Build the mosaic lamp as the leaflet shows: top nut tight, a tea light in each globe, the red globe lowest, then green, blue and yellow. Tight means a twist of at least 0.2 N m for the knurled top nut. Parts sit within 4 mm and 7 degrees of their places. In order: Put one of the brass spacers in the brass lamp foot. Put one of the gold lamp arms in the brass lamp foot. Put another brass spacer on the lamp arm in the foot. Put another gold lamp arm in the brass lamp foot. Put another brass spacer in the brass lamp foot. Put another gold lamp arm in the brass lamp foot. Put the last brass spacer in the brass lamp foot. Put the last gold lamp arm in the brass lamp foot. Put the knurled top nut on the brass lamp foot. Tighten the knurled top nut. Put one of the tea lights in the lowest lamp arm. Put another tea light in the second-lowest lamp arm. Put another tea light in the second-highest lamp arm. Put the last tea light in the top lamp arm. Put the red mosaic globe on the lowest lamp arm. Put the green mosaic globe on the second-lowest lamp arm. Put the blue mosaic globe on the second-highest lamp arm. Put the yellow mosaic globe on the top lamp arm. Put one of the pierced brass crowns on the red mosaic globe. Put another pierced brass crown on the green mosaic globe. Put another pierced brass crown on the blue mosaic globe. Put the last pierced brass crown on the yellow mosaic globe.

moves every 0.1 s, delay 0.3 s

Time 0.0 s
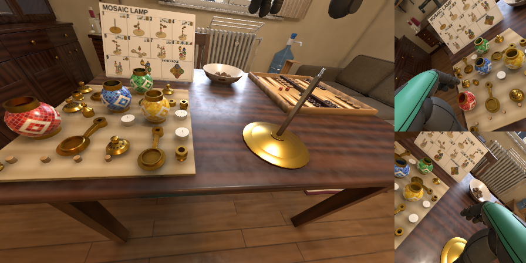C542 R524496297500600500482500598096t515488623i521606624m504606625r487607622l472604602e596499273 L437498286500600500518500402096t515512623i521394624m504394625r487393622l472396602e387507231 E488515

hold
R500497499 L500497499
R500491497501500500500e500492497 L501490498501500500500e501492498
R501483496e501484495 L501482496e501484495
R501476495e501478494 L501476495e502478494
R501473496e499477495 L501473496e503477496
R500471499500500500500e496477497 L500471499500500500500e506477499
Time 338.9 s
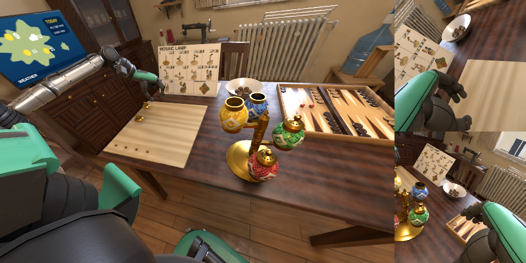C546 R609533283464592513489481598096t515488623i521606624m504606625r487607622l472604602e616541186 L442579386501600500415500447029t515476624i524431625m506431625r490460566l478461560e392535297 E535537

L452522512
L456524508500501500500
L463525504
L475523501
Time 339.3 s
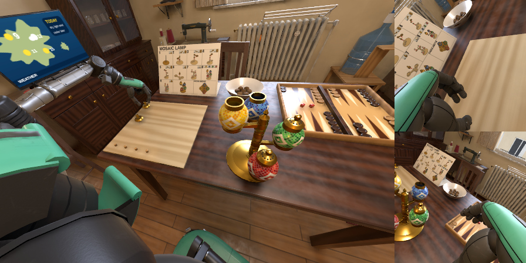C546 R609533283464592513489481598096t515488623i521606624m504606625r487607622l472604602e616541186 L421587392500600500415500448029t515476624i524431625m506431625r490460566l478461560e394535300 E535537

L487519499501500501500
L495511499
hold
L500500500
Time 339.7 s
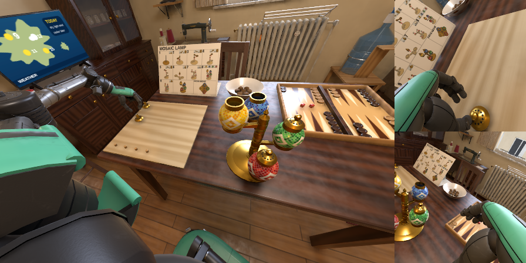C546 R609533283464592513489481598096t515488623i521606624m504606625r487607622l472604602e616541186 L405597394501600499414500449029t515476624i524431625m506431625r490460566l478461560e399536306 E535537

hold
L500501500
L500507500
L500513500
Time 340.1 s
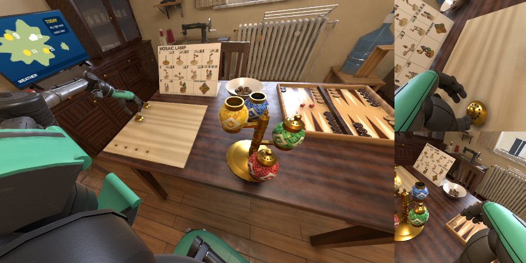C546 R609533283464592513489481598096t515488623i521606624m504606625r487607622l472604602e616541186 L404600394500600500414500449029t515476624i524431625m506431625r490460566l478461560e399536306 E535537

L500515500
L500512500
L500507499
hold
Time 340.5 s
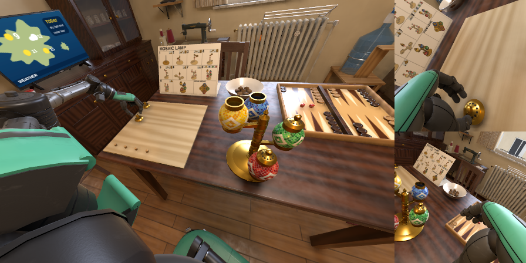C546 R609533283464592513489481598096t515488623i521606624m504606625r487607622l472604602e616541186 L404604394500600500414500449029t515476624i524431625m506431625r490460566l478461560e400537307 E535537

hold
hold
Lt500498500i499502500m500503500
Lt500496500i499504500m500505500
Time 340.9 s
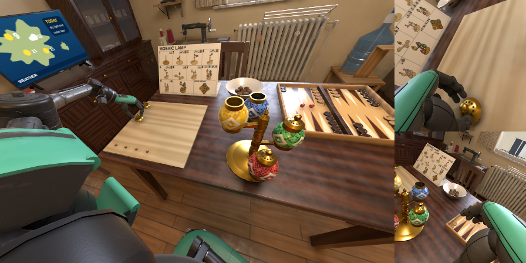C546 R609533283464592513489481598096t515488623i521606624m504606625r487607622l472604602e616541186 L404607394500600500414500449029t515476624i524431625m506431625r490460566l478461560e401538308 E535537

Li500504500m500505500
Lt500496500i500504500m500505500
Lt500497500i500504500m500505500
Lt500497500i500504500m500505500
Lt500497500i500505500m500506500
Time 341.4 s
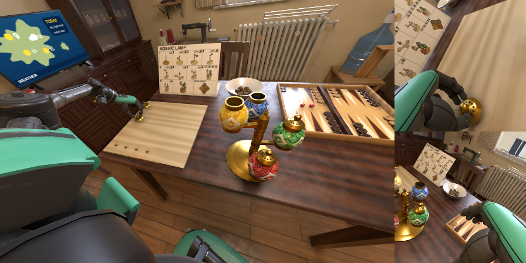C546 R609533283464592513489481598096t515488623i521606624m504606625r487607622l472604602e616541186 L404607394500600500414500449021t515472624i524435625m506436626r490460566l478461560e401538308 E535537

Lt500496500i500505500m500506500
Lt500496500i500505500m500506499
L500500500t500501500i500505500m500500499
hold
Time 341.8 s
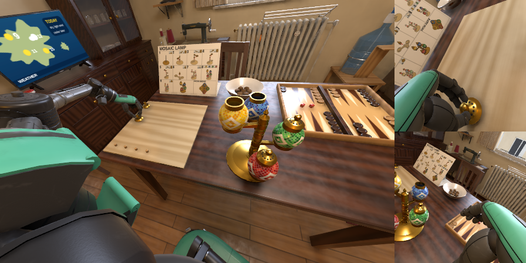C546 R609533283464592513489481598096t515488623i521606624m504606625r487607622l472604602e616541186 L404607394500600500414500449012t515468624i524440625m506443626r490460566l478461560e401538307 E535537

L500499500t500494498i499501499m500504498
L500498500t501488497i499502498m500506498r500500497l501500497
L500494500t501490498i499501499m500505499
L500490500t501491498i500503499r500500497
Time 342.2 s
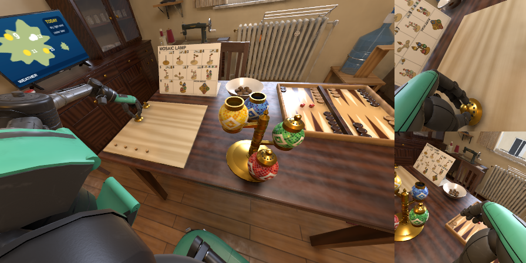C546 R609533283464592513489481598096t515488623i521606624m504606625r487607622l472604602e616541186 L404607394500600500414500449011t515470625i524444626m506444625r490460566l478461560e401538308 E535537

L501486500m499506498r500500497l500500498
L501485500t500492498i499504499l500500498
L500485499r500500497l501499498
L499487499r500499497l501499498
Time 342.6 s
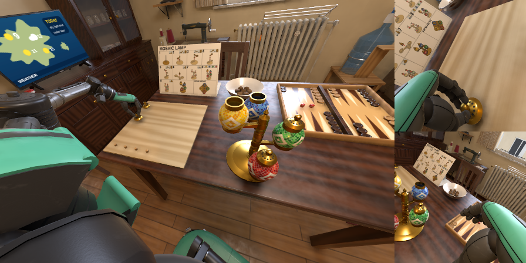C546 R609533283464592513489481598096t515488623i521606624m504606625r487607622l472604602e616541186 L404604394500600500414500449008t516467624i524443625m506444626r490460563l479461557e400537307 E535537

L500492500
L500497500r500499498l500500498
hold
hold
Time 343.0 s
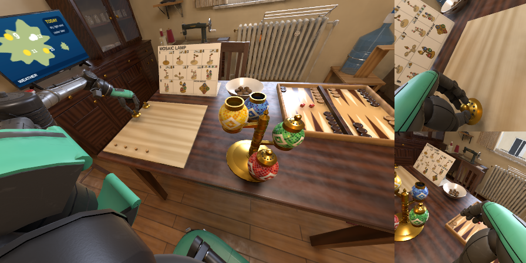C546 R609533283464592513489481598096t515488623i521606624m504606625r487607622l472604602e616541186 L404598394500600500414500449008t516467624i523443625m506445626r490460559l479460554e399536305 E535537

L507492497t499491498m500505497r499499499l500499499
L515484494
L526477490500499500500
L535475486r500498499
L541474483t499491497m500506497e486503480
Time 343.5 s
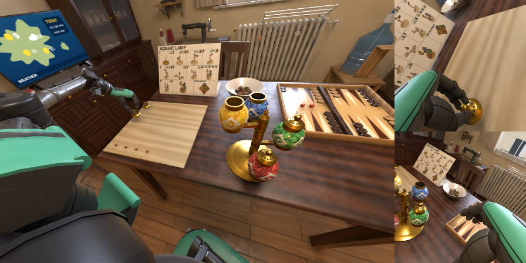C546 R609533283464592513489481598096t515488623i521606624m504606625r487607622l472604602e616541186 L405597394500600500414500449008t516467625i523443625m506445626r490459557l479459552e398536304 E535537

Re500497498 L544476482500499500500t499490497e490504484
L546477482t499489496i499505498m500507496e493503488
L547476483499499499500t499488496e496499493
L546480482m500507497l500499499
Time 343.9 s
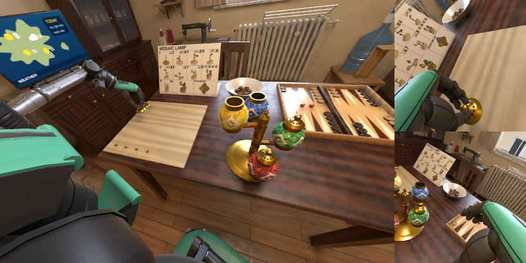C546 R609532282464592513489481598096t515488623i521606624m504606625r487607622l472604602e616540186 L419587388500600500415500448008t515467625i523443625m506445625r490457556l478459552e391535296 E535537

L548479483500499499500
L548480483
L548480483500499500500
L548480482
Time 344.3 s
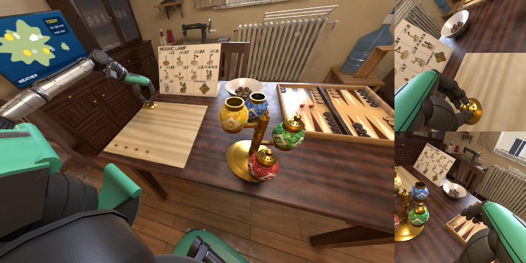C546 R609533283464592513489481598096t515488623i521606624m504606625r487607622l472604602e616540185 L438578381500600500415500447008t515467624i523444625m506445625r490457556l478458551e390536293 E535537

L548481482499499499500
L548482482
L548482481500499499500t500490497i500503499
L548482481500499500500t500492498i500502499m499507497
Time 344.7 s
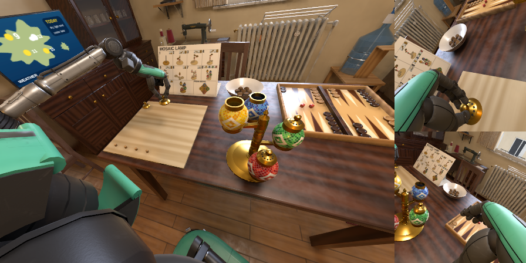C546 R609533283464592513489481598096t515488623i521606624m504606625r487607622l472604602e616540185 L459569374499600500416500445008t515467624i523444625m507445626r490457556l478458551e391535295 E535537

L548482482500499500500
L548482482
L548482482500499500500
L548482482t500491497e526488525
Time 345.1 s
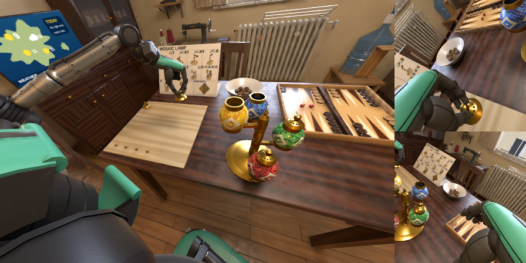C546 R609533283464592513489481598096t515488623i521606624m504606625r487607622l472604602e616540185 L479562366500600500417500444008t515467624i524444625m506445626r490457556l478458551e396533302 E535537

L548482483500499499500e528485524
L549483483
L549486481500499500500t499490498
L549485481
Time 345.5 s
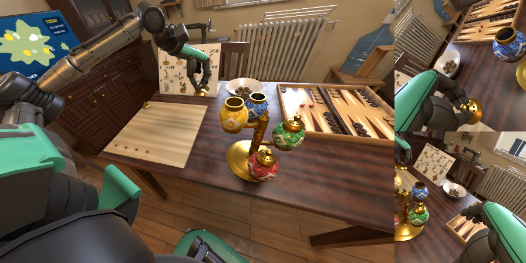C546 R609533283464592513489481598096t515488623i521606624m504606625r487607622l472604602e616540185 L500555358500600499418499443008t515467624i524444625m506445625r490457556l478458551e406530312 E535537

L549486481500499500500
L548489481e541484515
L546492482501499499500e539484510
L537497486501499499500t499490497i499503499m500508496
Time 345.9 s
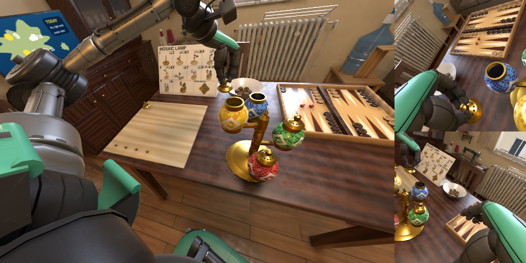C546 R609533283464592513489481598096t515488623i521606624m504606625r487607622l472604602e616540185 L521548350500600499419500442008t515467625i524444625m506445626r490457556l478458551e421523321 E535537

L526504489t499489496i499504499
L513509494
L504510499
L500509500
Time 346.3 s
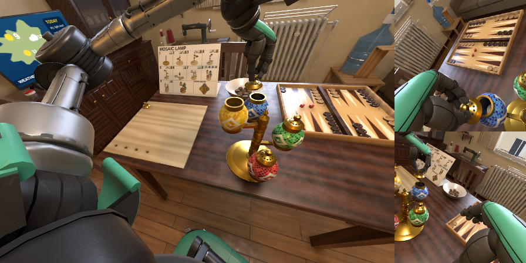C546 R609533283464592513489481598096t515488623i521606624m504606625r487607622l472604602e616540185 L539545343500600500420500441008t515467625i524444625m506445626r490457556l478458551e437518326 E535537

L499507500
hold
hold
hold
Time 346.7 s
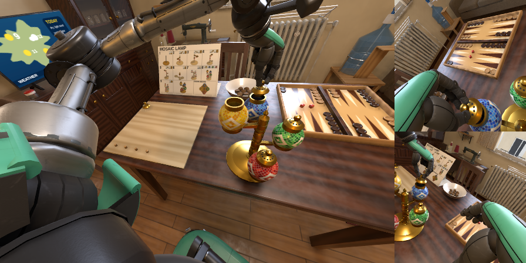C546 R609533283464592513489481598096t515488623i521606624m504606625r487607622l472604602e616540185 L543549342500600500420500441008t515467624i524444625m507445626r490457556l478458551e440519327 E535537

L499502499
L499505499500499501500
L499506500
L499506500
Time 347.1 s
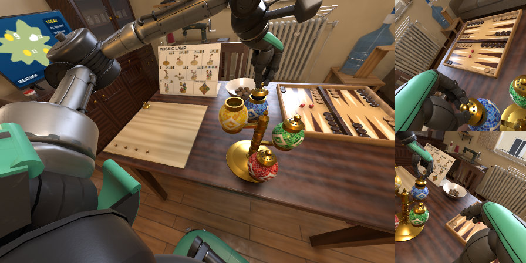C546 R609533283464592513489481598096t515488623i521606624m504606625r487607622l472604602e616540185 L543550342500600500420500441008t515467624i524444625m507445626r490457556l478458551e439519327 E535537

L499506500
L500506500
Li499503499m499509495
hold
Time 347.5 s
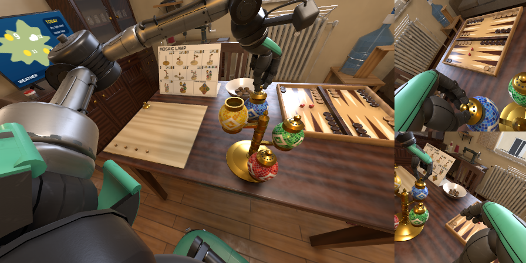C546 R609533283464592513489481598096t515488623i521606624m504606625r487607622l472604602e616540185 L543552342499600500420499440008t515467624i524444625m507445626r490457556l478458551e439520327 E535537

hold
Lt500494498i500501499m500504498
Lt500499500i501500500m500500501
Lt500501500i500499500m500499500
Lt500501500i500498500m500498500
Lt500502500i499497500m500498500
Lt500503500i500497500m500497500
Lt500508500i500491501m500489500r500502503l500502503
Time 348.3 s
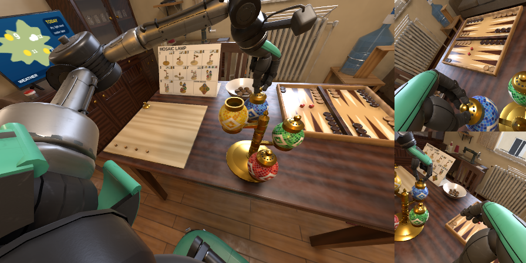C546 R609533283464592513489481598096t515488623i521606624m504606625r487607622l472604602e616540185 L543553342500600500420500440010t515469625i524443625m506444626r490457556l478458551e439521327 E535537

Lt500506500i500490501m500488500r500501503l500501503
Lt500503500i500493500r500502507l501503504
Lm500497500r500501505l501501505
Lr500500504l500500503
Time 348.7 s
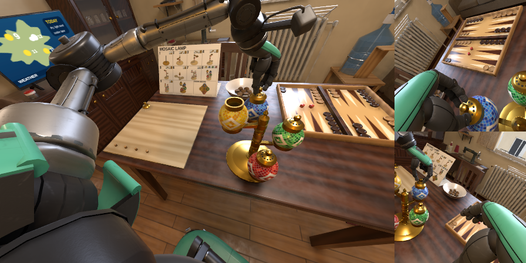C546 R609533283464592513489481598096t515488623i521606624m504606625r487607622l472604602e616540185 L543554342499600500420499440020t515473625i524438625m506439625r490458557l478458551e439521327 E535537

Lr500500502l500500503
L500497499r500500502
L500491500
L499488501500499500500r500501501l501500501
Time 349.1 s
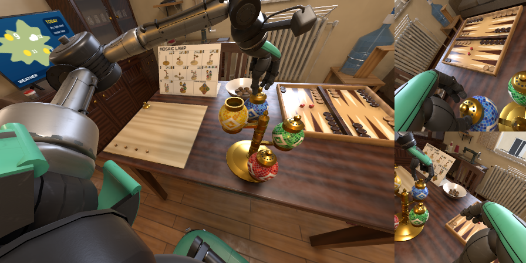C546 R609533283464592513489481598096t515488623i521606624m504606625r487607622l472604602e616540185 L543554342499600500420500440030t515476625i524431625m506431625r490459563l478460557e439521327 E535537

L497490502500496500500
L489494506500492500500
L477497513500488500500e483498496
L465501520500486500500e474500494
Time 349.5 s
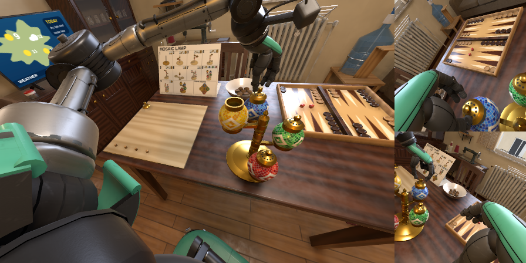C546 R609533283464592513489481598096t515488623i521606624m504606625r487607622l472604602e616540185 L543551342499600500420499439030t515476625i524431625m506431625r490459565l479461559e439520327 E535537

L458505525500486500500
L455509527500487500500
L454510528500488500500
L454511528500489501500
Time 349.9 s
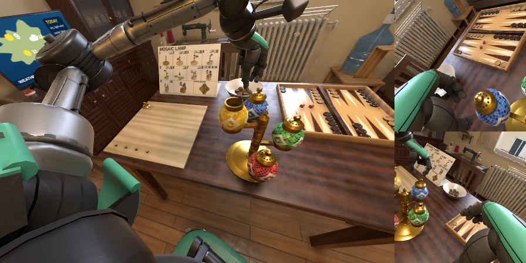C546 R609533283464592513489481598096t515488623i521606624m504606625r487607622l472604602e616540185 L532550348500600500433500426030t515476625i524431625m506431625r490460566l479461559e429520324 E535537

L454512527500490501500
L455513527500491500500
L455513528500491500500
L455514528500491500500
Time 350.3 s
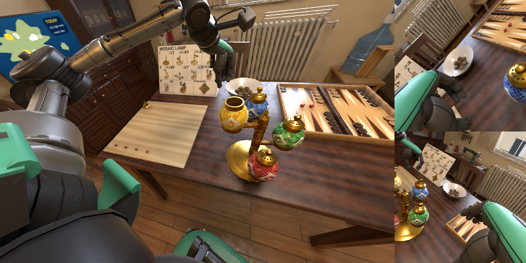C546 R609533283464592513489481598096t515488623i521606624m504606625r487607622l472604602e616540185 L515554359500600500445500416030t515476625i524431625m506431625r490460566l479461559e419524321 E535537

L455515527500491501500
L455515527500491501500
L455515527501491500500
L455516527501491500500
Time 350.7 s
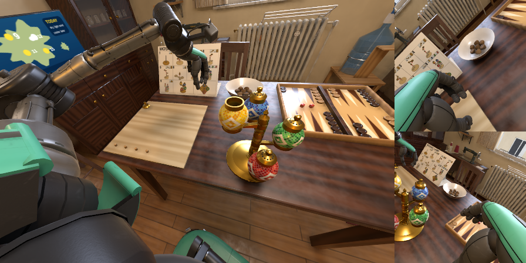C546 R609533283464592513489481598096t515488623i521606624m504606625r487607622l472604602e616540185 L496560371500600499457500410030t515476625i524431625m506431625r490460566l479461559e408529314 E535537

L455516526500491500500
L455517526500491500500
L456517526500491500500
L456518526501492501500
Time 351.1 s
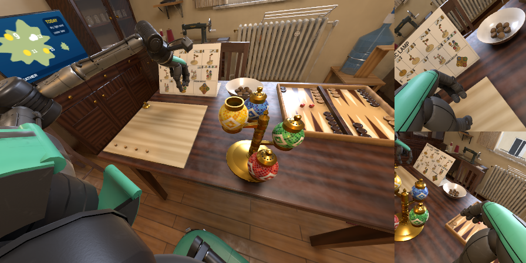C546 R609533283464592513489481598096t515488623i521606624m504606625r487607622l472604602e616540185 L476566382500600500469500405030t515476625i524431625m506431625r490460566l479461559e401532308 E535537

L456517527501492500500
L456517527500491500500
L457517527500490500500
L458518527501490500500
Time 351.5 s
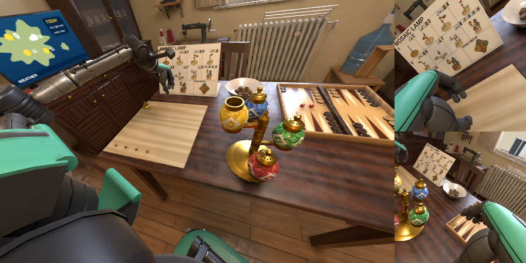C546 R609533283464592513489481598096t515488623i521606624m504606625r487607622l472604602e616540185 L458574394500600499481499402030t515476625i524431625m506431625r490460566l479461559e398533305 E535537

L457519527501491501500
L457519526501490501500
L457519526501490500500e510500511
L457520526501489500500e513499514
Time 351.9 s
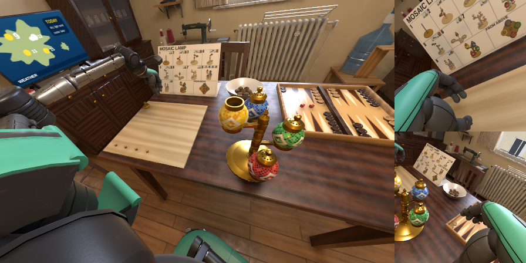C546 R609533283464592513489481598096t515488623i521606624m504606625r487607622l472604602e616540185 L439581405501600499495499400030t515476625i524431625m506431625r490460566l479461559e399534306 E535537

L458520526501488500500e519500517
L462521523501487501500
L470521519501487501500
L480517513501488501500
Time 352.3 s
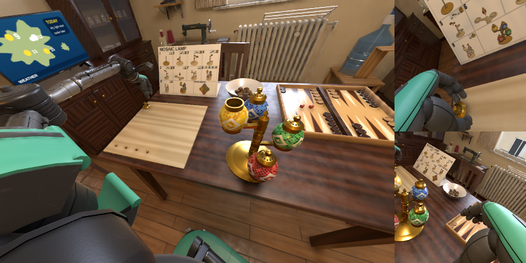C546 R609533283464592514489481598096t515488623i521606624m504606625r487607622l472604602e616540185 L421590417501600499510499400030t515476625i524431625m506431625r490460566l479461559e404535310 E535537

L490511507501491500500
L497506503501495500500
L500503501500498500500
L500500501
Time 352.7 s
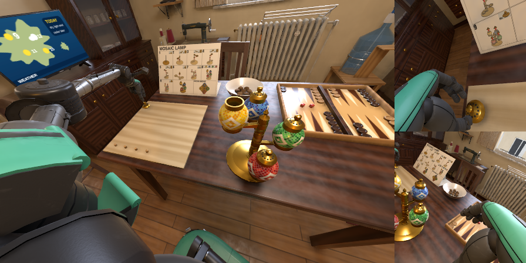C546 R609533283464592513489481598096t515488623i521606624m504606625r487607622l472604602e616540185 L406599425500600500529500404030t515476625i524431625m506431625r490460566l479461559e414537318 E535537

hold
hold
L500507500
L500514500
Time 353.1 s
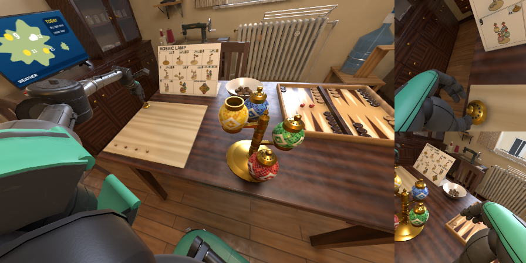C546 R609533283464592513489481598096t515488623i521606624m504606625r487607622l472604602e616540185 L406600425500600500532500405030t515476625i524431625m506431625r490460566l479461559e415537319 E535537

L500517500
L500514500
L500508500
hold
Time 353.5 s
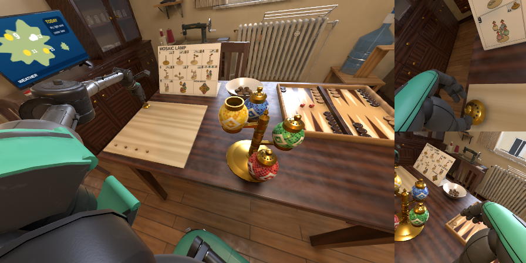C546 R609533283464592513489481598096t515488623i521606624m504606625r487607622l472604602e616540185 L406603426500600500532500405030t515476625i524431625m506431625r490460566l479461559e416538319 E535537

L500499500
hold
Lt500496500i500502500m500503500
Lt500494500i500505500m500505500
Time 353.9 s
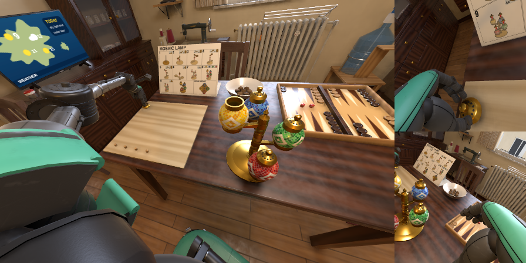C546 R609533283464592513489481598096t515488623i521606624m504606625r487607622l472604602e616540185 L406607426500600500532500405030t515476625i524431625m506431625r490460566l479461559e417540320 E535537

Lt500494500m500505500
Lt500495500i500505500m500505500
Lt500495500i500505500m500505500
Lt500495500i500505500m500505500
Lt500495500i500505500m500505500
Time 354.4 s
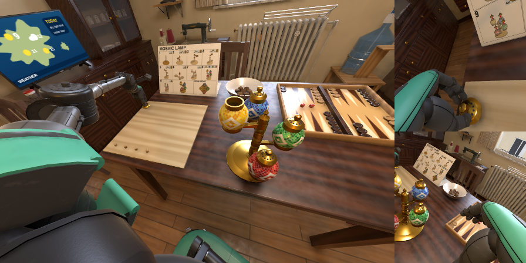C546 R609533283464592513489481598096t515488623i521606624m504606625r487607622l472604602e616540185 L406607426500600500532500405021t515471625i524435625m506435625r490460566l479461559e417540320 E535537

Li500505500m500505500
Lt500497499i499501499m500501499
L500499500t500492497i499502498m500502498r500499499l500500499
L500497500t501488496i499504498m499504497r500500497l500500497
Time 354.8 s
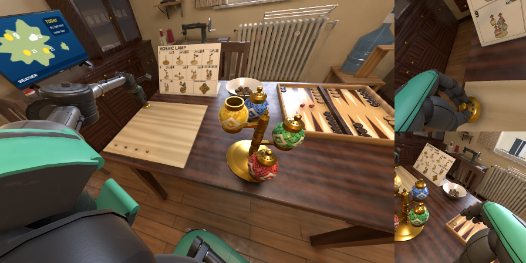C546 R609533283464592513489481598096t515488623i521606624m504606625r487607622l472604602e616540185 L406607426500600500532500405011t515466625i524441626m506441626r490460566l479461559e417540320 E535537

L500493500t501488496i499506498m499506497
L500490500r500500497l501500497
L500487499r500500497
L500485499r500500497l501499498
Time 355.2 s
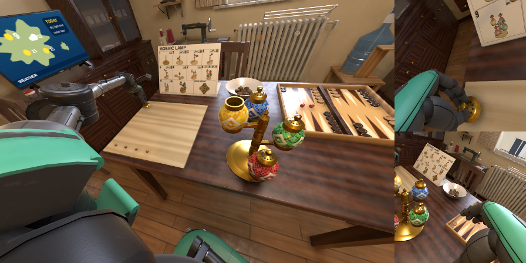C546 R609533283464592513489481598096t515488623i521606624m504606625r487607622l472604602e616540185 L406607426500600500532500405008t515465624i524441625m506441625r490460564l479461558e417540320 E535537

L500485499r500500497l500500498
L500487500
L500492500r500499497l500500498
hold
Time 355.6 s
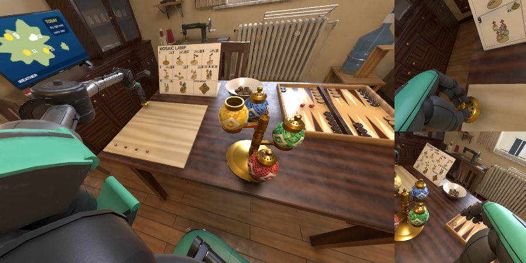C546 R609533283464592513489481598096t515488623i521606624m504606625r487607622l472604602e616540185 L406602426500600500532500405008t515464624i524441625m506441625r490460561l479460555e415538319 E535537

hold
Lt500490497r499499499l500499499
L501498499
L506491495500501500500
